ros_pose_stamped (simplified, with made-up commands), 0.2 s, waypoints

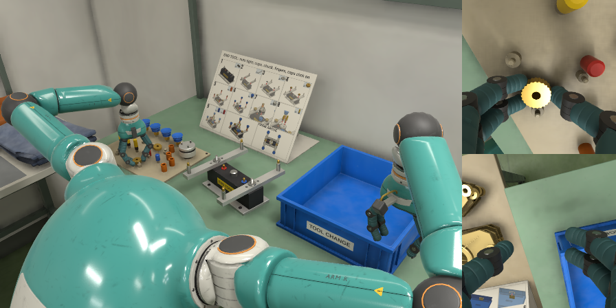R 368 -380 183, 0 0 -100, 15 99 0, 51, tips 0 -34 145, 12 34 147, -12 34 147. L 364 499 17, 0 0 -100, 92 -38 0, 21, tips 0 19 145, 12 -19 146, -12 -19 146. Camera -286 -602 774, 60 61 -52, 69 -72 -4
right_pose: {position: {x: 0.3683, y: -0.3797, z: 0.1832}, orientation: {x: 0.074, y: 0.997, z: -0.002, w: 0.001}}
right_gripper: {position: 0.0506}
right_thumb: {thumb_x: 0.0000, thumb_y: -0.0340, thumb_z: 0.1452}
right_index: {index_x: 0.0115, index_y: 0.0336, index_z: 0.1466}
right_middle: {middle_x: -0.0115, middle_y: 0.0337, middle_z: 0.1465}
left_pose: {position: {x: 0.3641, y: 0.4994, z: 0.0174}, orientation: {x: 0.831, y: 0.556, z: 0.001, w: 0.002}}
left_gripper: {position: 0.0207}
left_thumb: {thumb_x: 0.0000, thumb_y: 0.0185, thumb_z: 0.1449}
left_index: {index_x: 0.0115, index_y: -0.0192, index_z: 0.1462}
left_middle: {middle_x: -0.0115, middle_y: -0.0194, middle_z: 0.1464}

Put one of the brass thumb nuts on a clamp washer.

right_thumb: {thumb_x: 0.0000, thumb_y: -0.0340, thumb_z: 0.1450}
right_index: {index_x: 0.0115, index_y: 0.0337, index_z: 0.1465}
right_middle: {middle_x: -0.0115, middle_y: 0.0341, middle_z: 0.1464}
left_pose: {position: {x: 0.3641, y: 0.4994, z: 0.0274}, orientation: {x: 0.831, y: 0.556, z: 0.001, w: 0.003}}
left_gripper: {position: 0.0057}
left_thumb: {thumb_x: 0.0000, thumb_y: 0.0033, thumb_z: 0.1385}
left_index: {index_x: 0.0115, index_y: -0.0071, index_z: 0.1422}
left_middle: {middle_x: -0.0115, middle_y: -0.0074, middle_z: 0.1424}
